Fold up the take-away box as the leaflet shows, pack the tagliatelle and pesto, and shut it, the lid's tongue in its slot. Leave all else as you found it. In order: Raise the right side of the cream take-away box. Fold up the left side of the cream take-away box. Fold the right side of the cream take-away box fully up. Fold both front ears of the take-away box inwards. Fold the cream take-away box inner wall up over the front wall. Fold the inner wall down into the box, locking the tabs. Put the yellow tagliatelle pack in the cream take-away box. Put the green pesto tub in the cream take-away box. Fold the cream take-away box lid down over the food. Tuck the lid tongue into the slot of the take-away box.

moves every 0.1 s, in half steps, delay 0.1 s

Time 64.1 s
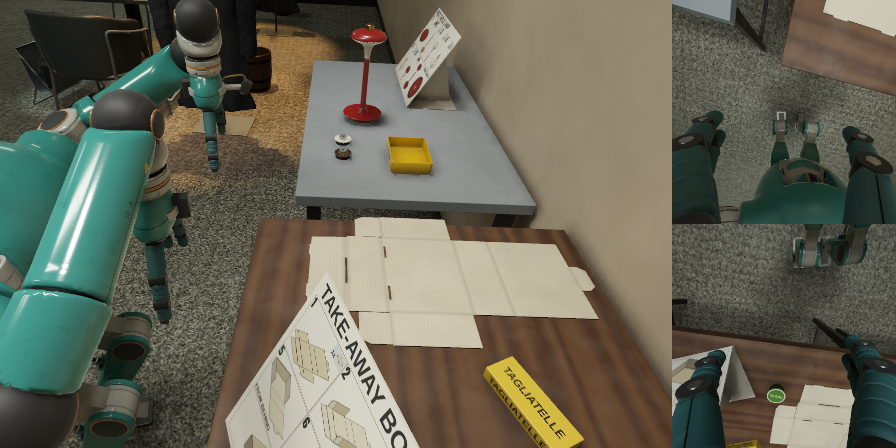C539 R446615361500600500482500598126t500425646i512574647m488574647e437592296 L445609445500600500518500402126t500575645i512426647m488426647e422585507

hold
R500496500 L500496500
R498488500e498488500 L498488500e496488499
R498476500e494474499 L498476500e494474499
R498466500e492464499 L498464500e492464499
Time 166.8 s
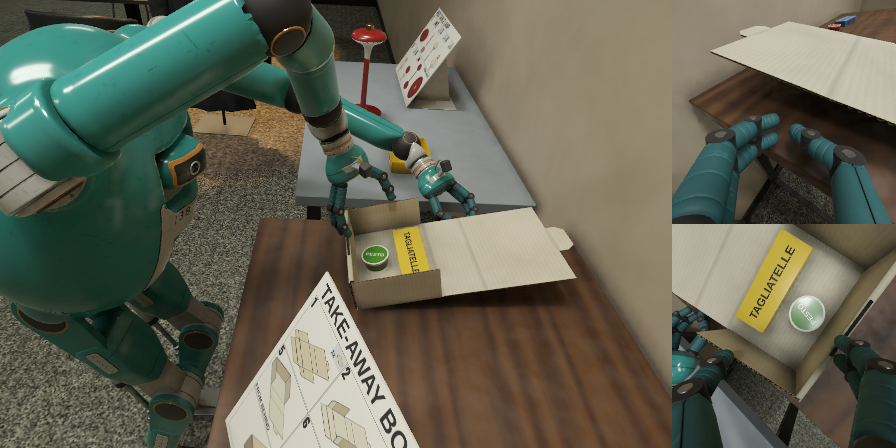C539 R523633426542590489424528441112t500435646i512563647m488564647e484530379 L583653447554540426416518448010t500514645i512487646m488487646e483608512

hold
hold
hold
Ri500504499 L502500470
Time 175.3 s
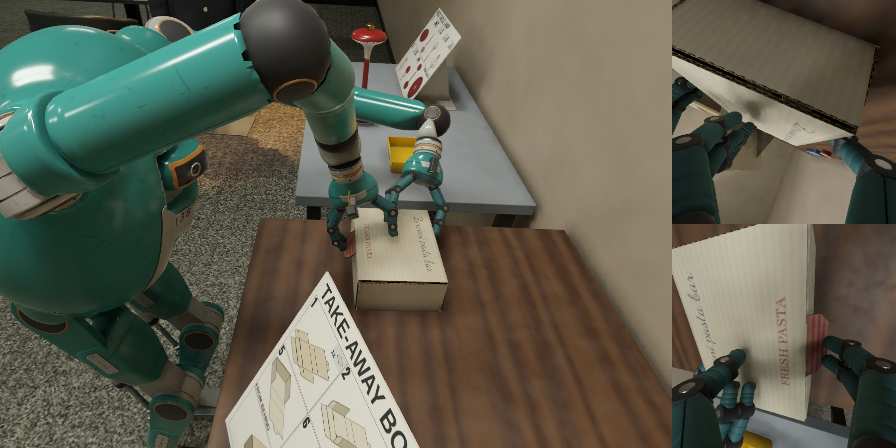C539 R523638413531595500405531499085t500448646i512551646m488550646e490534358 L547637424479559422593538504091t500555645i512446647m488447647e492602501

R510504501
R512500500 L498500500
R512494500 L498498500
R512488502i500498501m500498501
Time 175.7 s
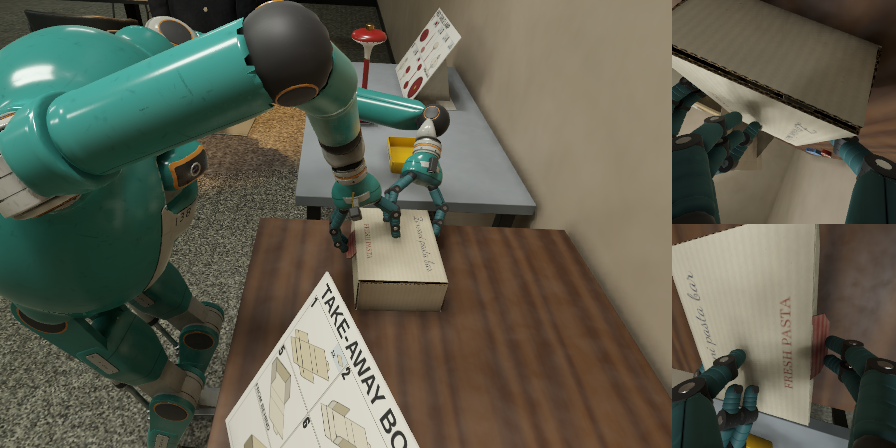C539 R524638412530595500405530499088t500448646i512553646m488553646e490535358 L547637424480559422593537504092t500556645i512446647m488447647e491602501

R512482502i500497501m500497501
R510482501i500496501m500496501 L498502500t500497500
R508482501500502500500m500495500 L498502502
R506482501i500496500 L500500500499500506500t500496501
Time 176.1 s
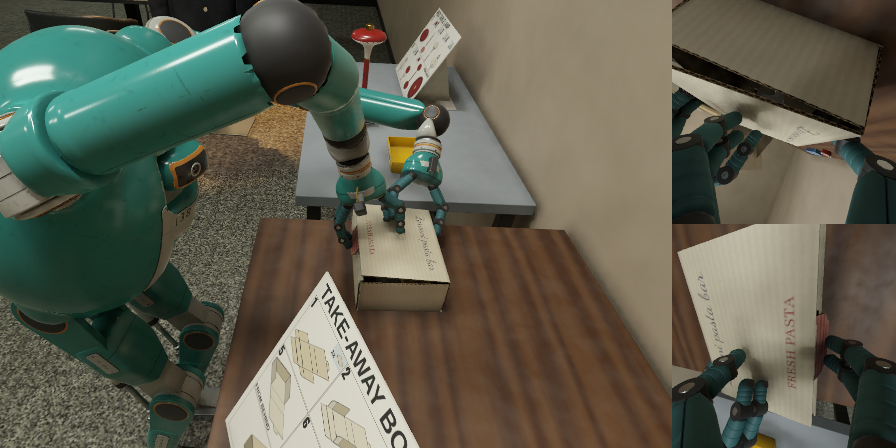C539 R526636413531595500405531499087t500448646i512553647m488553647e490534357 L547637424480559422593537504093t500557645i512446647m488447647e491602501

R504482501i500496500m500495500 L502498500499500510500t500495501
R504484503 L502496498499500510500i500501500
R504488503i500496500 L502496500499500510500t500494501
R504492501
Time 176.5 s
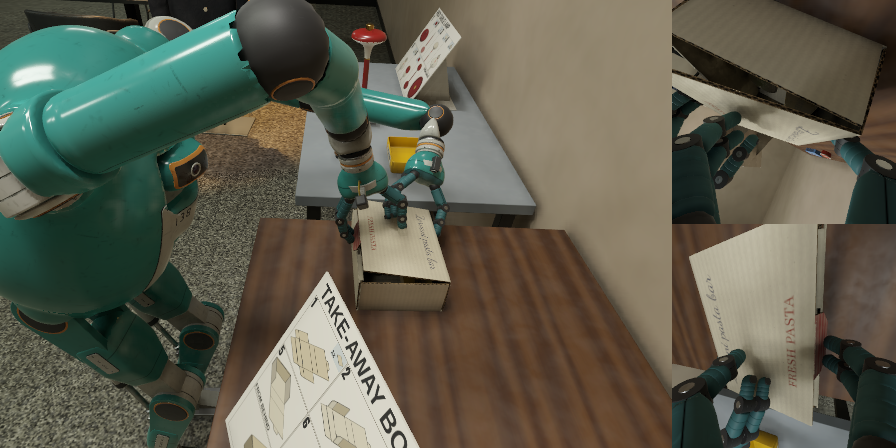C539 R526632413530595500405530500086t500448646i512551647m488551647e489533356 L548636424476557421590543504093t500557645i512446647m488447647e492601499

R502496500
L498500498t500494500
Ri500497499
hold
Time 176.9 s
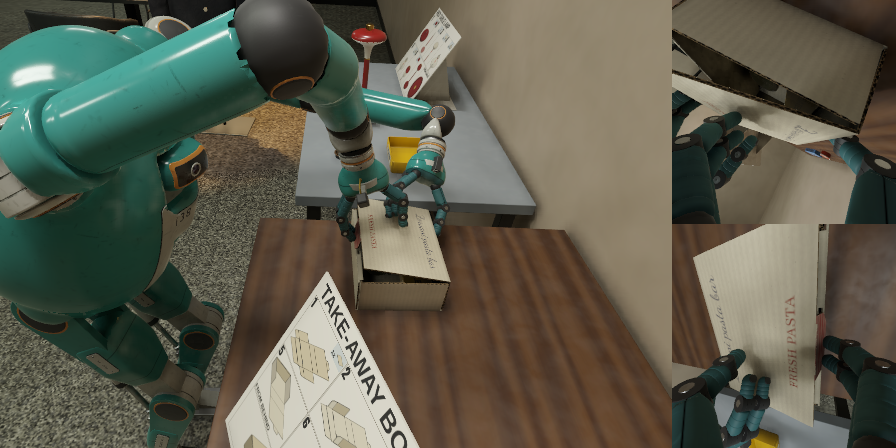C539 R526632413530595500405530500085t500448646i512550647m488550647e489532356 L548636424476556421589545504092t500555646i512446646m488447647e493601498

R502496500i500498500 L498500498499500504500
R502494500 L500498500497500506500
R502494500 L500498500497500504500t500495500
R502496498i500499500 L498498500499500504500i500502500
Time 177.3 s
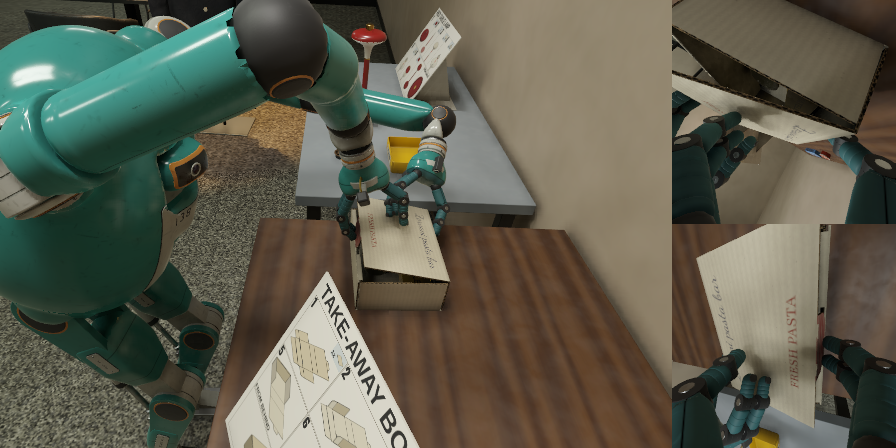C539 R527631413530595500405530500085t500448646i512549646m488550647e489532356 L548636424474555420588547504091t500554645i512446646m488447647e493601497

R504496499m500498500 L498498500500500502500i500501500
R504498499
hold
Ri500499500
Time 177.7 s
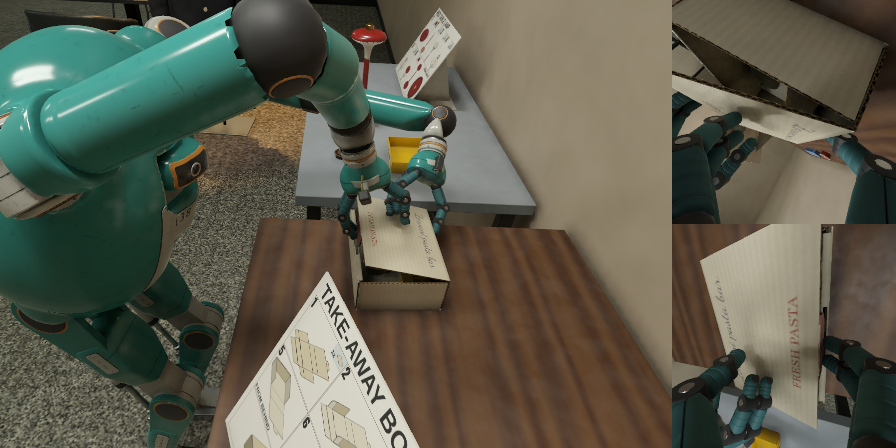C539 R527630413530595500405530500085t500448646i512550646m488550647e488532355 L548635424474554420588548504090t500554645i512446646m488447647e493601497

hold
Ri500500501 Lt500497501
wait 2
R500502500 L498502498
R498506500i500499500 L498502498500500498500t500497500i500501501
R496508499 L498502498501500496500
R496506499 L498502500501502496500t500498500
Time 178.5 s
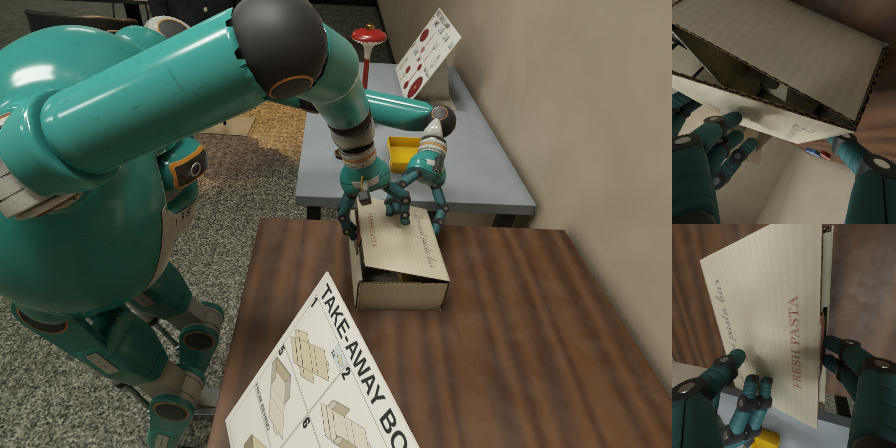C539 R527631413531595500405531500085t500448646i512551647m488550647e489532355 L548635424474554420588547504090t500554646i512446646m488447647e493601498

R498504500
L500500498i500500499
R500502498 Lt500499500
Ri500500499m500498500
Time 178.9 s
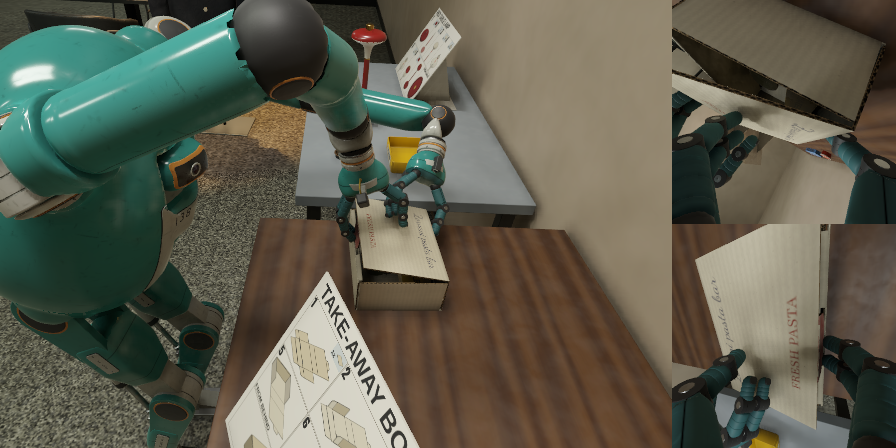C539 R526631413530595500405530500085t500448646i512550647m488550646e489532355 L548636424475555421589546504089t500553646i512447647m488447647e493601498

hold
hold
Rm500499501 L498502500501500496500t500499500
R502502502 L498504500503500494500t500500499
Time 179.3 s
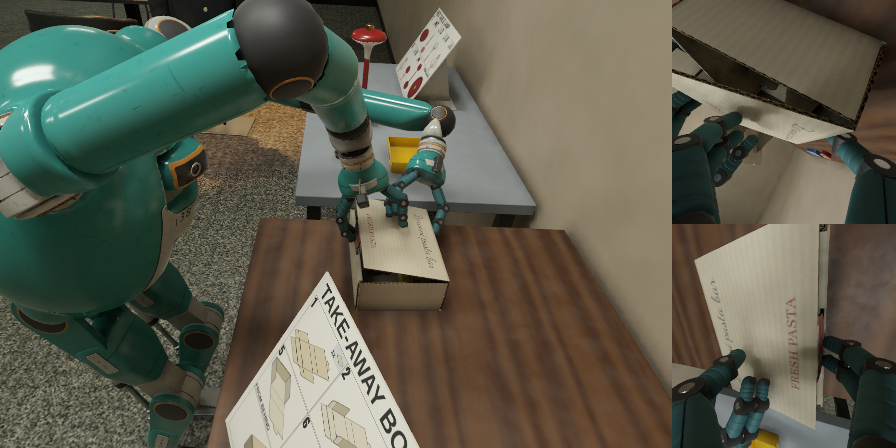C539 R526632412530595500405530500085t500448646i512550646m488550646e489532355 L548636424475555421589546503090t500554646i512447646m488447647e493601498

L498504500503500494500t500500499
Ri500500501m500498500 L498504500501500494500t500501500i500500501
R502500500
R504500499 L500506500501500496500
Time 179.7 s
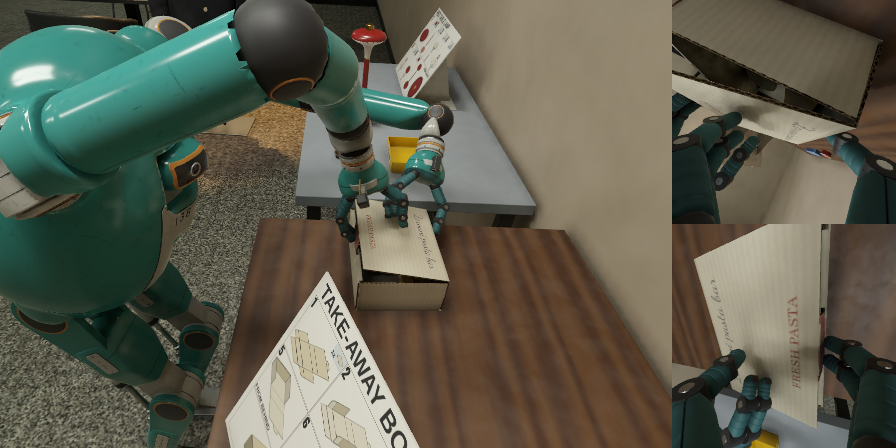C539 R526632413530595500405530500086t500448646i512551646m488551647e489532355 L548636424477557421591542504090t500554645i512446646m488447647e492601499

Rm500497500
R506500499 Li500502501
Ri500498500m500496500 Li500503501
R506502497m500495500 L498508498503500496500
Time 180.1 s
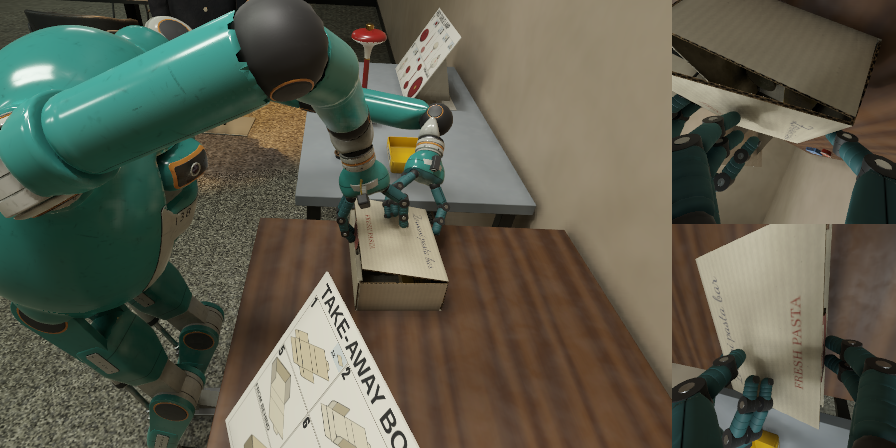C539 R527632412530595500405530500087t500448646i512552647m488553647e489533355 L548635424477557421591541504092t500555645i512445647m488447647e492601500

R506502499i500497500
R508500499i500496500m500494500 L498508500i500504500
R504500499m500493501
R500500498i500495501 L500510500501500496500
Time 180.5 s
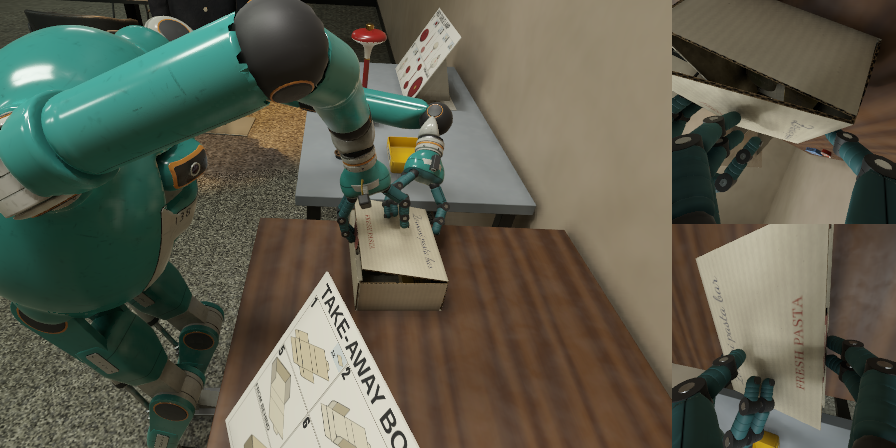C539 R527632412530595500405530500088t500448646i512553646m488553646e489533355 L547635424478558421591541504091t500555645i512445647m488447647e492601500

R496500499i500495501m500492501 L500510500501500494500
R492500499i500495501 L500510500503500494500i500504501
R490500501i500496500m500493500 L500512500503500492500
R490500501i500499500
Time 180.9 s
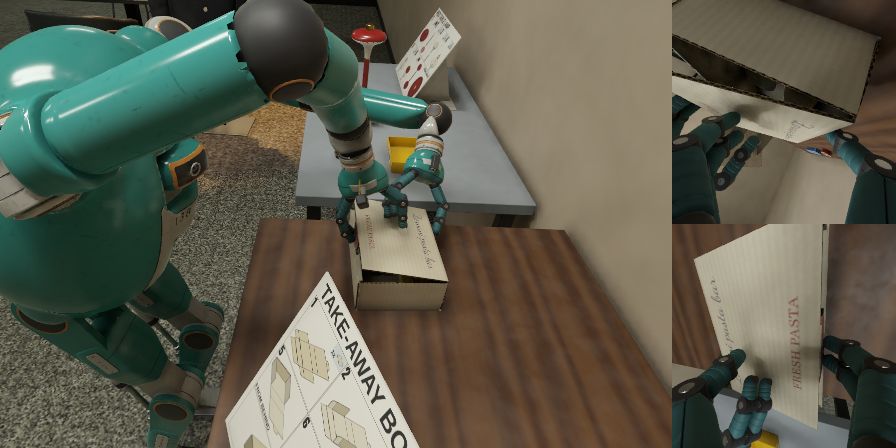C539 R526632412530595500405530500084t500448646i512549647m488549647e489532355 L547635424478558421592540504092t500555645i512445646m488447647e492601500

R492500501i500502500m500497500 L498514502i500507502
Ri500503500m500502500
Rm500505500 L498514500503502494500i500508502
Le499500508
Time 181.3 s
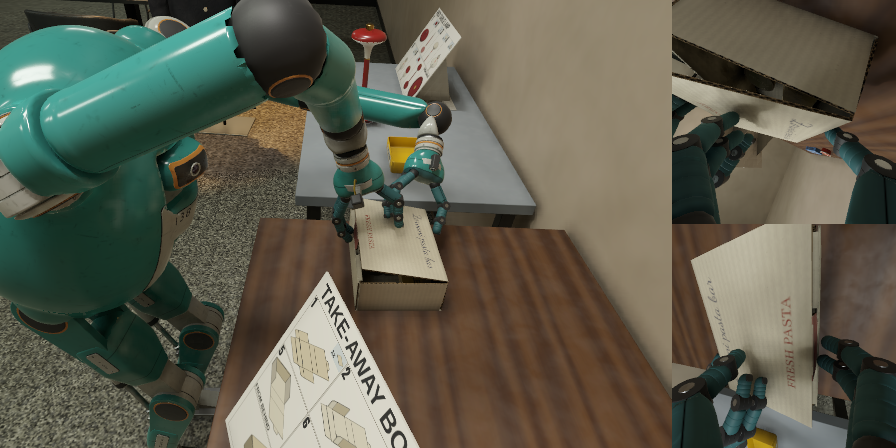C539 R524632412531595500405531500082t500448646i512549647m488545647e489532355 L548635424479558421592539504092t500555645i512444646m488447647e492601501

Re497494506 Li500509501
Li500510501
Rm500501500
Li500510501
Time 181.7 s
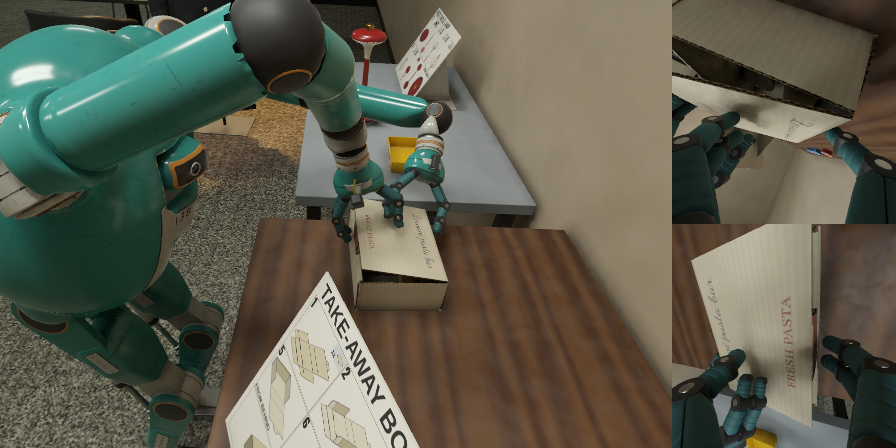C539 R524632412531595500405531500085t500448646i512550647m488550647e488531356 L548635424479558422592538503092t500555645i512444646m488447647e492600501

Li500510501
R504500501500498500500 L498514502501500496500i500511501
R508498499500496500500 L498514502500500498500
R510500499500496500500 L500512502
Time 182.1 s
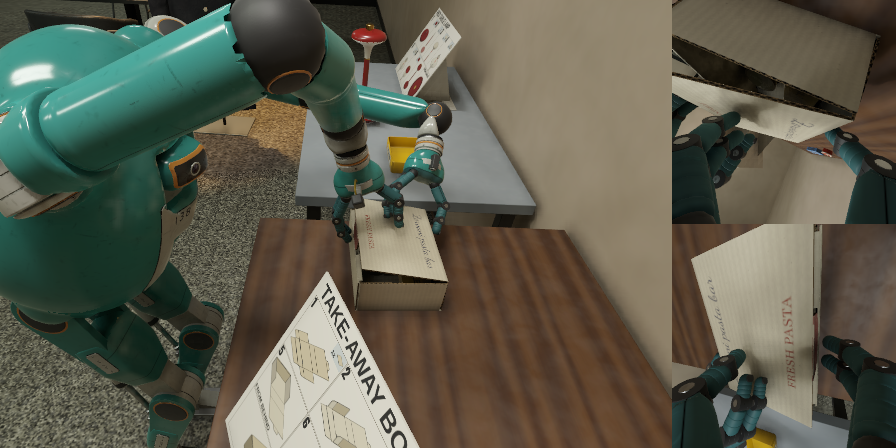C539 R525632412531595500405531499085t500448646i512550647m488550647e488531356 L547635424478558421592539503092t500555645i512445646m488447647e492600501

R510500499 L502512502503500496500i500511501
R508500499 L502510502
R506500501
R506500501 Li500512502
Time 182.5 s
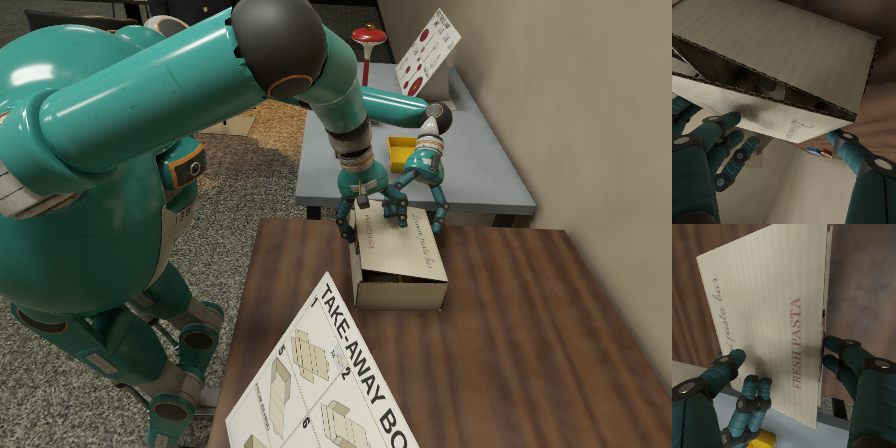C539 R526632412531595500405531498086t500448646i512551647m488551647e489532355 L547635424478558422592540503092t500555645i512445646m488447647e492600500

R506500501
R508500501
R508500499m500498500 Li500510501
R508500499i500497500m500497500 L498514500
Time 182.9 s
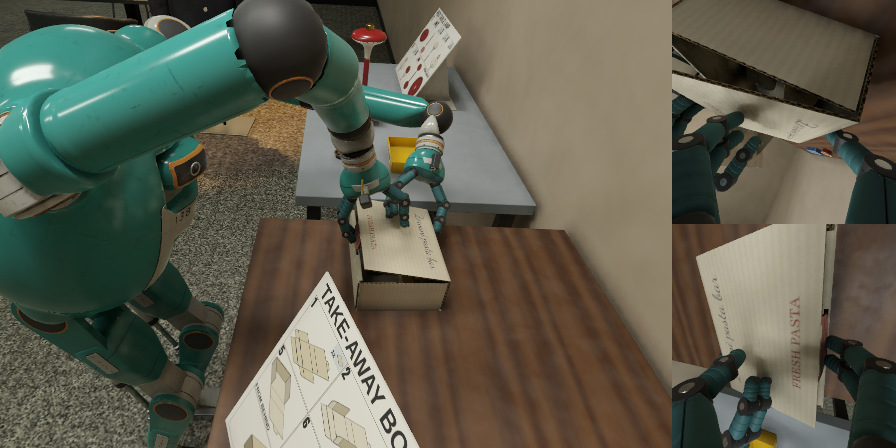C539 R527632412530595500405530497088t500448646i512553647m488553647e489532355 L548635424478558421592540504090t500555645i512449647m488447647e492600500

Rm500496500 Li500508500
R508500501i500495499m500495500 Li500507500
R508502501m500494500 L498514500502500498500i500506500
R506502501i500494500 Lt500498500i500505501
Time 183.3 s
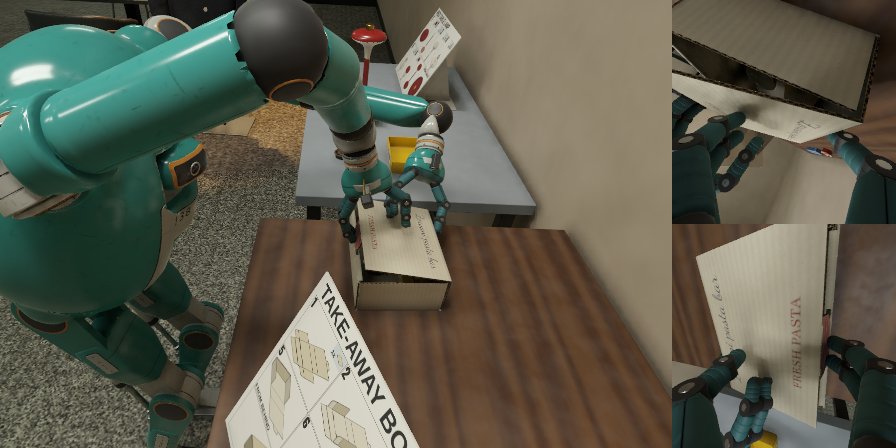C539 R528632412530595500405530498088t500448646i512554646m488554646e489533355 L548635424478558421592540504090t500556645i512450647m488447647e492600500

R500500502i500493501m500493501 Li500504501
R496498501i500493501m500492501 L498514500501500496500i500503501
R494498501i500493501 L496514499501500494500i500502501
R490500501 Lt500498501
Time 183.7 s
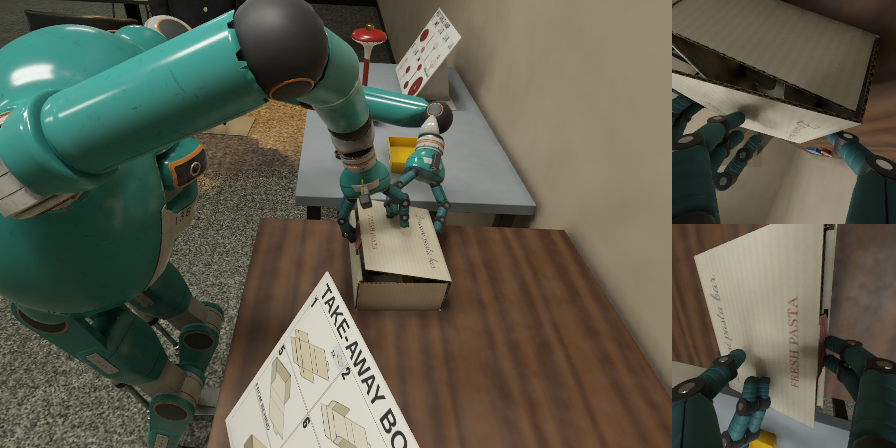C539 R527632412530595500405530497085t500448646i512551646m488551647e489532355 L548635424478558421592540504090t500555645i512449647m488447647e492600500

R486500500i500495500m500495500 L496516499503500492500t500498501i500502501
R486500498i500497500 L496516499t500499500
Ri500502500m500502500 Lt500501500
Ri500504500m500504500
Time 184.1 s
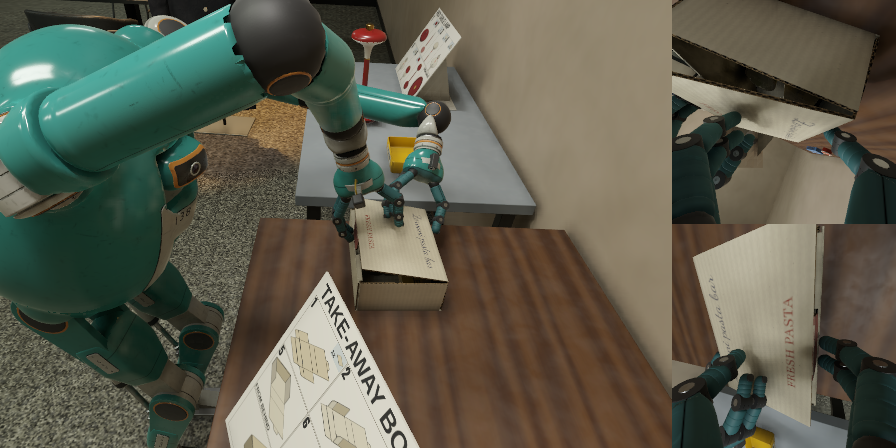C539 R524632412531595500405531498081t500448646i512546647m488546647e488531355 L547635424479558421592538504090t500553646i512446647m488447647e492601501

hold
Ri500503500m500503500
R494500501499500492500
R480496501501500480500 Li500506501
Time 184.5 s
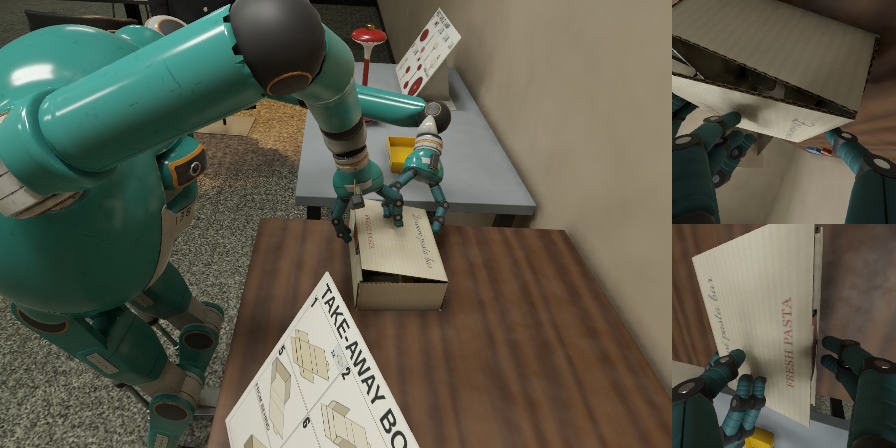C539 R524632412531595500405531498084t500448646i512549647m488549647e488531355 L547635424479558421592538504091t500555646i512446647m488447647e492601501

R468496500500500474500
R464498495500500472500
R464504495500500470500e489486533 Li500507501
R466508497500500470500e497498540
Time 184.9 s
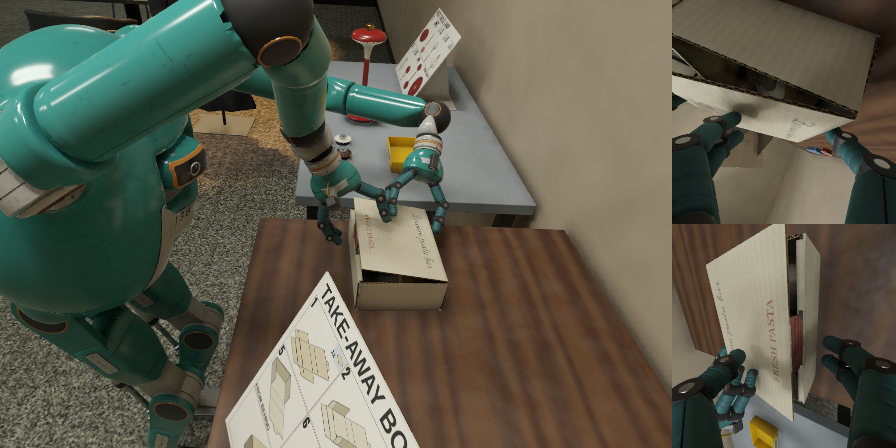C539 R518631412550587500413550497085t500448646i512550647m488550647e485526360 L547635424479558421592538504091t500555646i512446647m488447647e492601501

R468512498500500472500e504514541
R472514500502500472500e513528536
R478518501501500480500e519540523
R488510500502500488500e515530506 Li500508501
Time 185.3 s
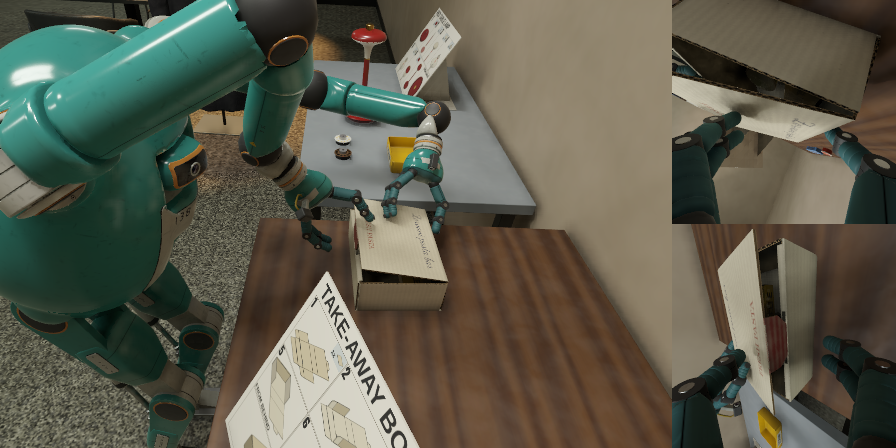C539 R511634412567575501425567497085t500448646i512550647m488550647e486529368 L547635424479558421592538504091t500555646i512446647m488447647e492601501

R494504499e508518499
R498500500500500498500e505506497
R500502500
hold
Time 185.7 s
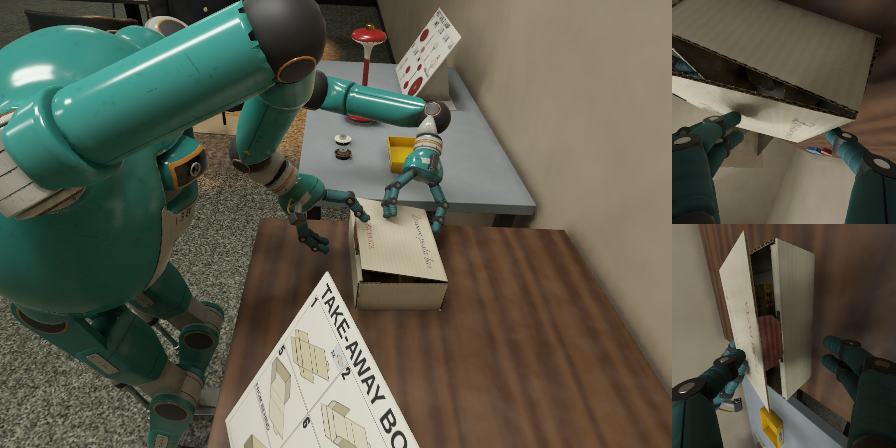C539 R510634412569572502428569498085t500448646i512550647m488550647e488533369 L547635424479558421592538504091t500555646i512446646m488447647e492601502

Li500509501
hold
R504498499
R518492500499500506500
R534486501499500510500
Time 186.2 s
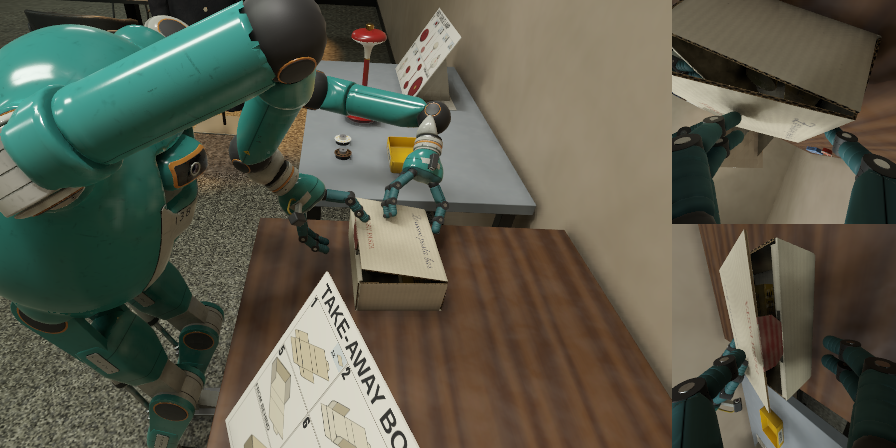C539 R510634412569572502428569498085t500448646i512550647m488550647e488533368 L547635424479558421592538504091t500555646i512446646m488447647e492601501

R542484502500500512500
R542484502500500512500e491480475
R540482501500500512500e489478478 Li500510501
R538480501501500510500e491484481
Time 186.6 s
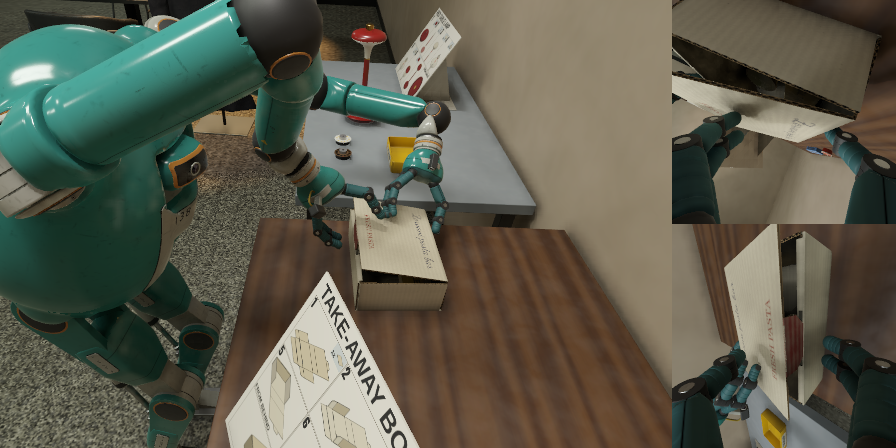C539 R518631412563577501423563498085t500448646i512550647m488550647e487529362 L547635424479558421592538504091t500555646i512446646m488447647e492601501

R524488501501500508500
R512492502
R504500501
hold
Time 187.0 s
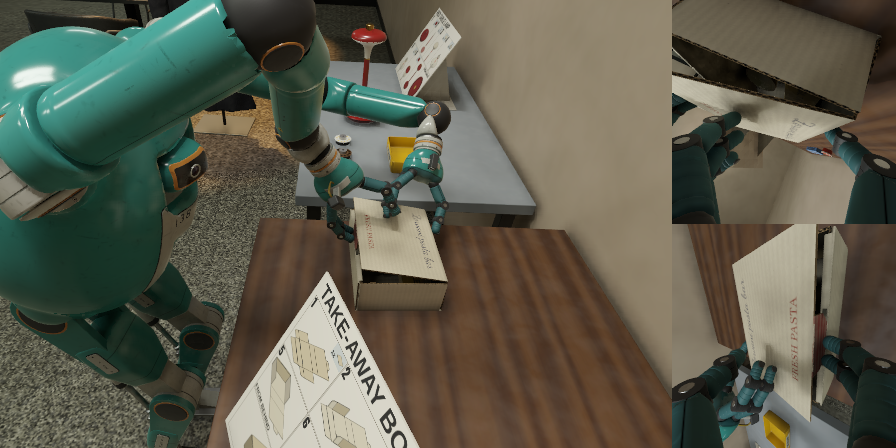C539 R523628412559581502419559498085t500448646i512550647m488550647e486527359 L547635424479558421592538504091t500555646i512446646m488447647e492601502

Li500511501
hold
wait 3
R502502500
hold
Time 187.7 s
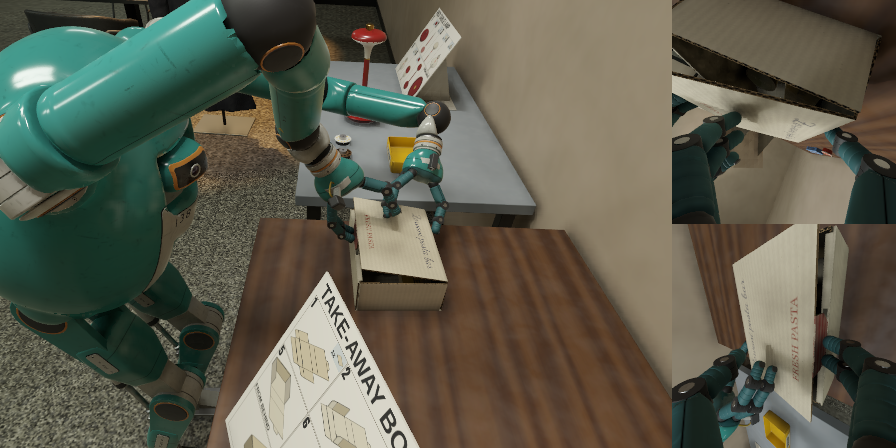C539 R524628412559581502419559498085t500448646i512550647m488550647e486527359 L547635424479558421592538504091t500555646i512446646m488447647e492601502

Li500511501
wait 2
Li500512502
R504500499 L502516500503500496500
L502514500502500500500
R502502500 L502512500499500504500
R502502500 L504510501499498504500i500512501
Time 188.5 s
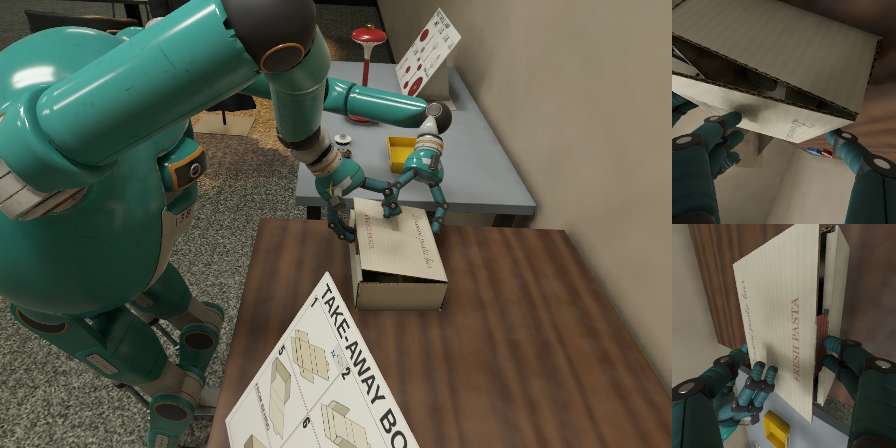C539 R524628412559581502419559498086t500448646i512551647m488551647e486527359 L547635424477558421591541503091t500555646i512446647m488447647e492601501

L504506501500498502500
hold
R504502501m500499500 Li500510500
Ri500499500 L502506500500500498500i500508500
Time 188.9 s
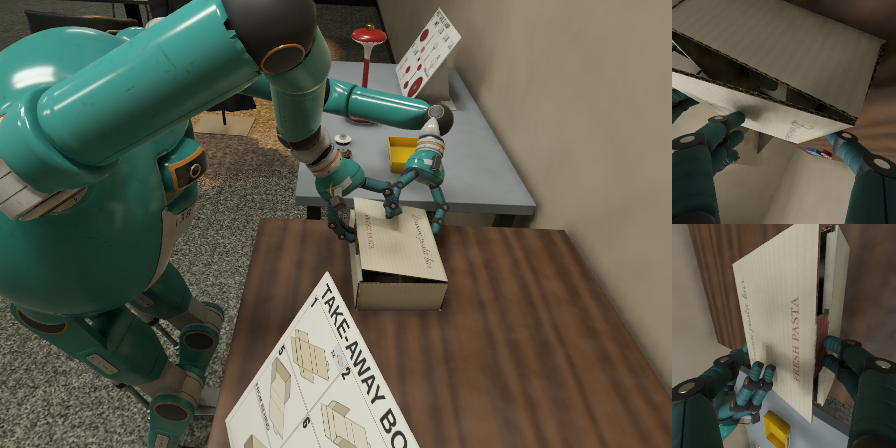C539 R524628412559581502419559498086t500448646i512551647m488551647e486527359 L547635424476556421590543504089t500555646i512450648m488447647e493601500

R504502501 Li500507500
Li500506500
R504502499 Li500505500
R504504501m500498500
R504504501i500498500 Li500504500
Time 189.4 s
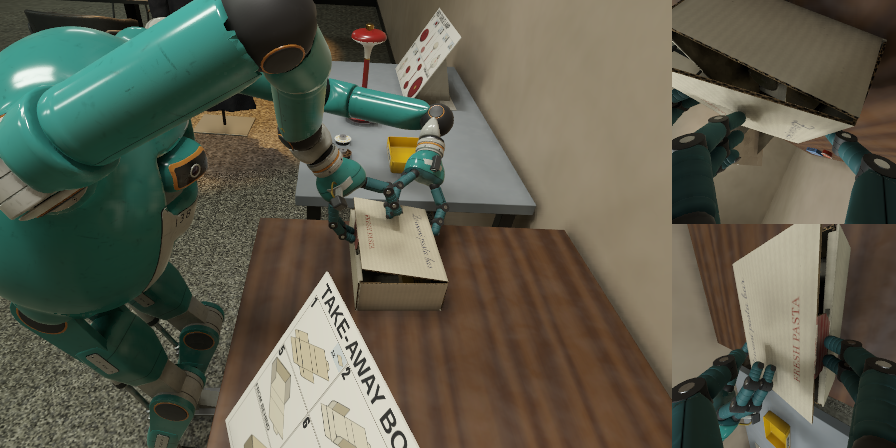C539 R524628412558581502419558498086t500448646i512551647m488551647e486527359 L547635424476556421590543503089t500555646i512450647m488447647e493601500

Li500503500
Rm500498500 Li500502499
hold
Li500501500
R504502501
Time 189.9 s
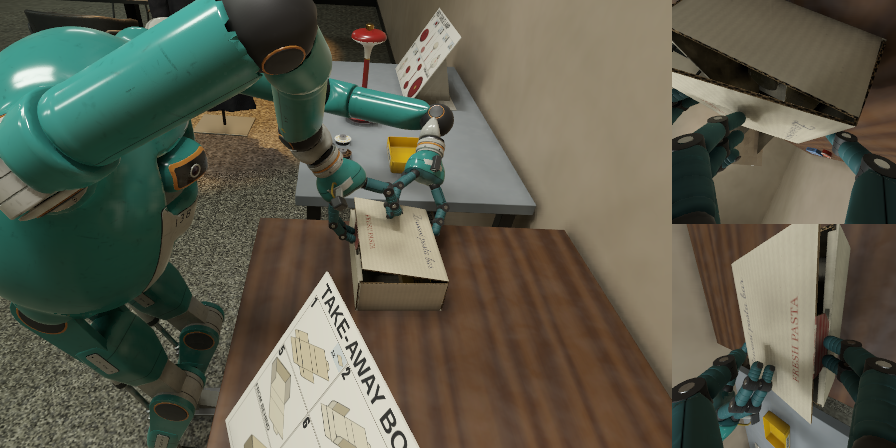C539 R524629412558581502419558498085t500448646i512551646m488551646e486528359 L547635424476556421590543504089t500555646i512451646m488447647e493601500

Li500499500
Li500498500
L500506502502500500500
Li500497500
R504502501 L500504500500500502500i500497500
